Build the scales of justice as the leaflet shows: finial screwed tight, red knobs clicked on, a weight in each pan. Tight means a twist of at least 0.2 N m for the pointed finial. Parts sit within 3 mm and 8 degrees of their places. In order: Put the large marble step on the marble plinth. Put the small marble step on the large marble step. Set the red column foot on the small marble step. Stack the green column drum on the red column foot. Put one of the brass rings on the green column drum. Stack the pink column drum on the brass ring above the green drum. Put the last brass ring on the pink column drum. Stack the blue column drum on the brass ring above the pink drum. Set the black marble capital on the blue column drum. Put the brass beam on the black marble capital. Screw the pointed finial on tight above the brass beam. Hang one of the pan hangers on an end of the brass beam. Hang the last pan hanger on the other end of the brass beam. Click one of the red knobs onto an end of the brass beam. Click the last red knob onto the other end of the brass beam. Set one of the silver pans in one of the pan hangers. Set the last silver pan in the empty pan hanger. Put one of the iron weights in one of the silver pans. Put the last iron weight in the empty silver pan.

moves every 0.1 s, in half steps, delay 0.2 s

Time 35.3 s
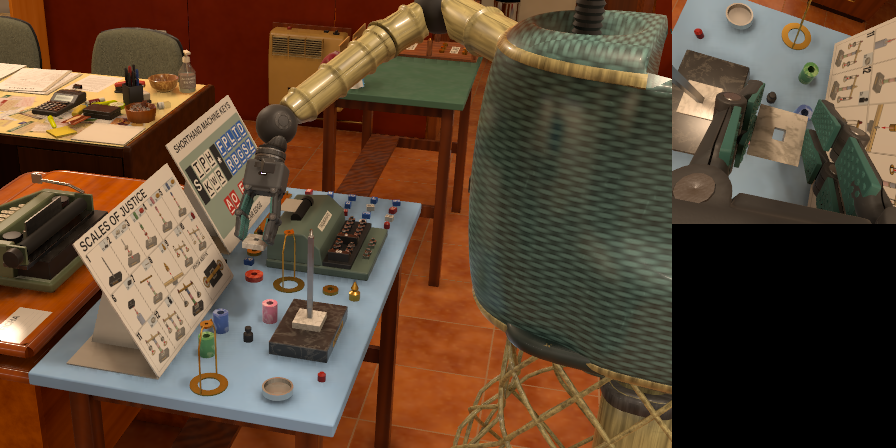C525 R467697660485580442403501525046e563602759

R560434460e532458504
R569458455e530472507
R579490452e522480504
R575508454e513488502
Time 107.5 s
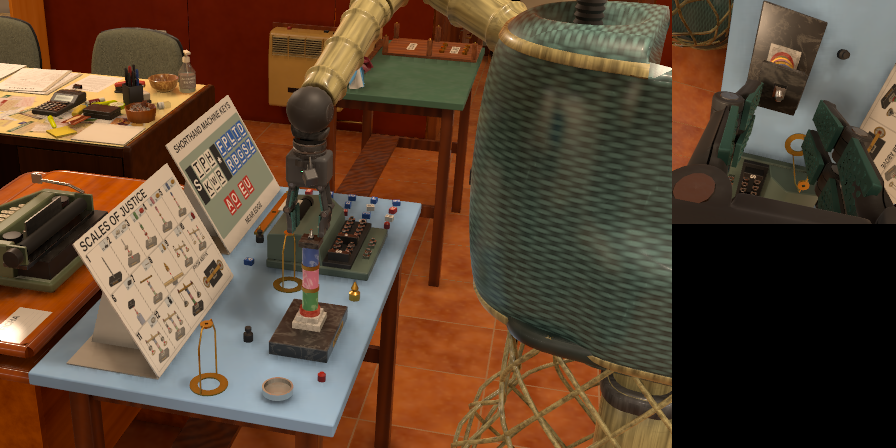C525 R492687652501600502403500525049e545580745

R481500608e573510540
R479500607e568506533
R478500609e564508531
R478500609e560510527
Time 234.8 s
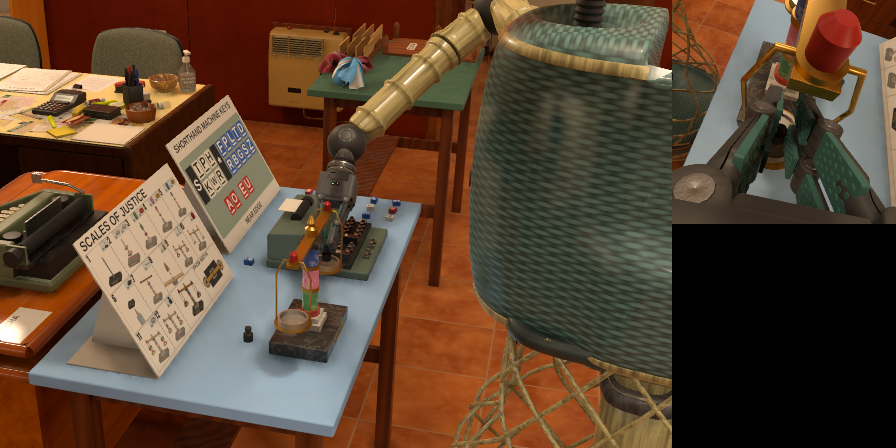C525 R502710674483567428403502525013e597606769

hold
hold
R500500500500500500514
R500500500500500500508
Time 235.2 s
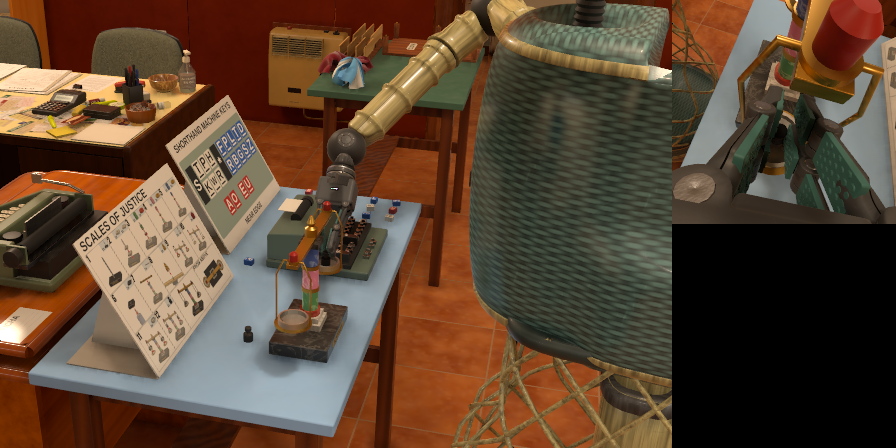C525 R502712673483567428403502525013e596606769

hold
hold
R500498503
R506496522
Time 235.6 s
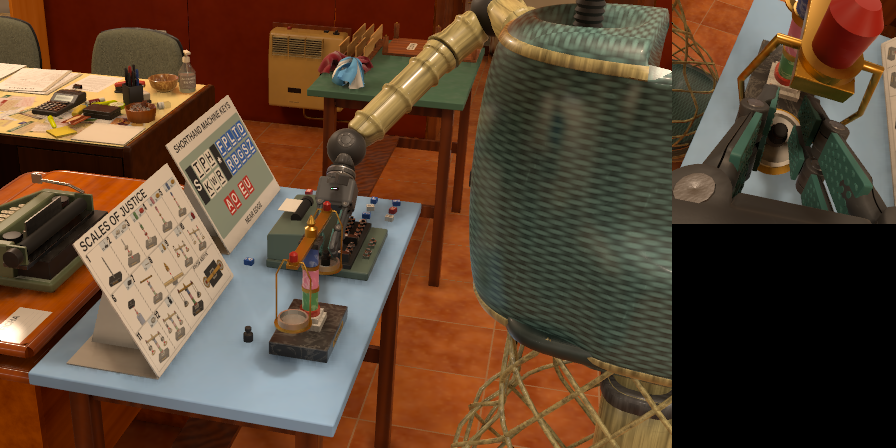C525 R502712673483567428403502525021e596607769

R512490544
R514470551
R512448544
R508426526
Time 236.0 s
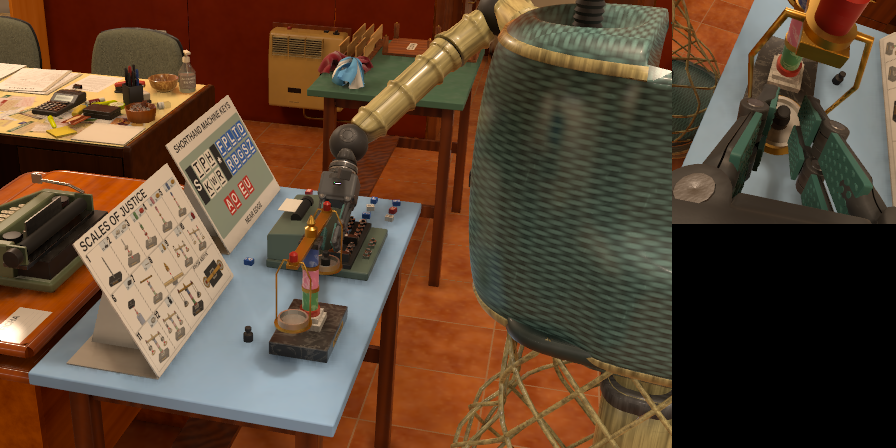C525 R504710680483567428403502525021e601607769

R503408512e546476499
R500400503
R501398498
R498398499
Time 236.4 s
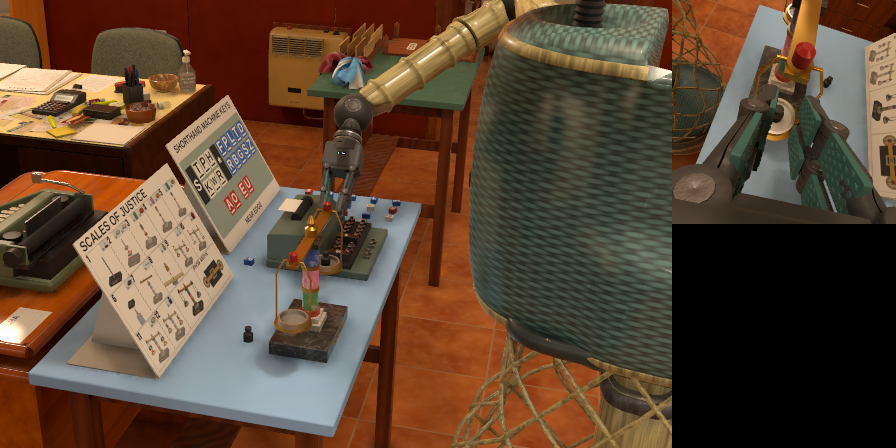C525 R505693685483567428403502525021e613602770

R498400496
R498414496
R500432497
R500462497
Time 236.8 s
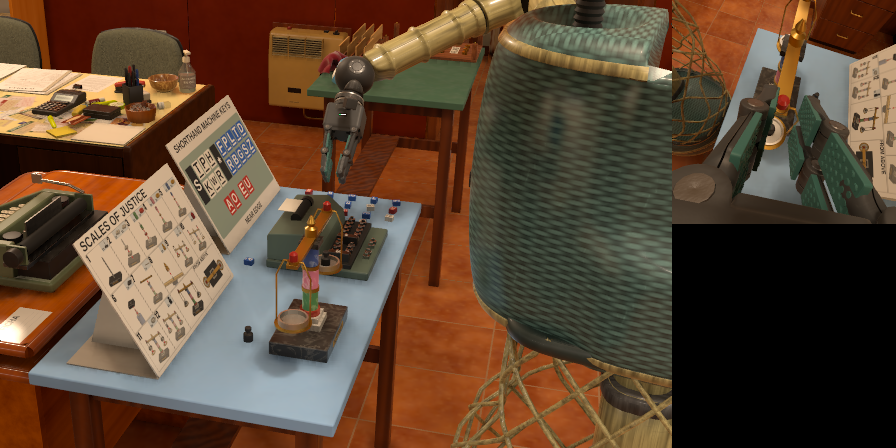C525 R505670685483568428403502525021e621595769

hold
hold
hold
R501498498
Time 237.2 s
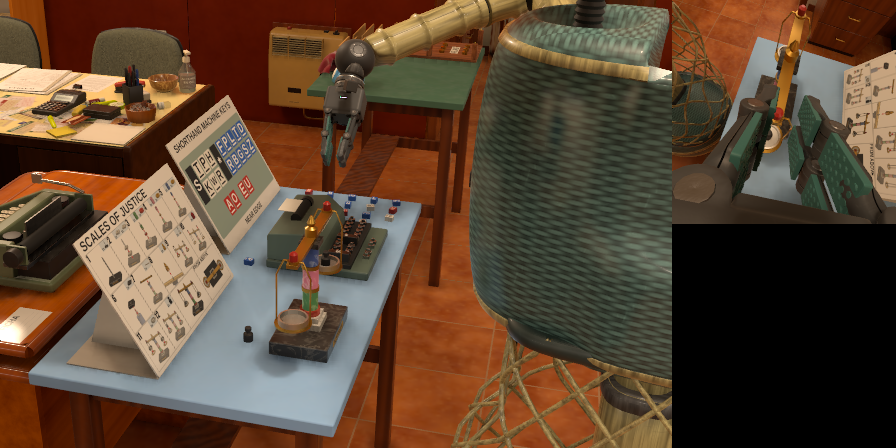C525 R505665685483568428403502525021e622593769

B500500506
B500500516
B500500528
R495500496 B500500539
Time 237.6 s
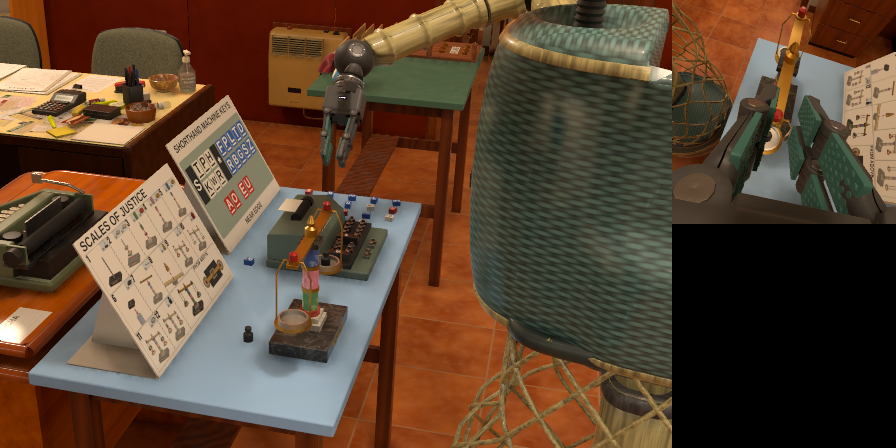C525 R504665684484567428403502524021e621593769

B500500549
R498500496 B500500558
B500500566
R498500496 B500500572
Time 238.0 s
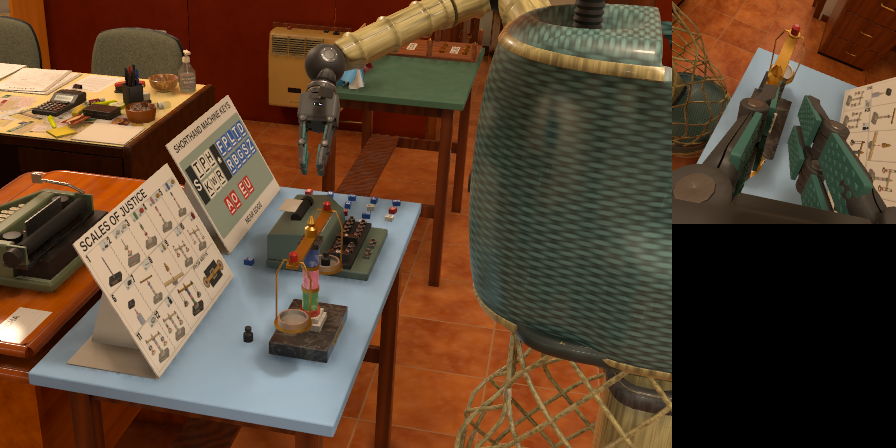C525 R492665670493567426401502511021e600593769

B500500577
R500500497500498500500 B500500579
B500500579
B500500578
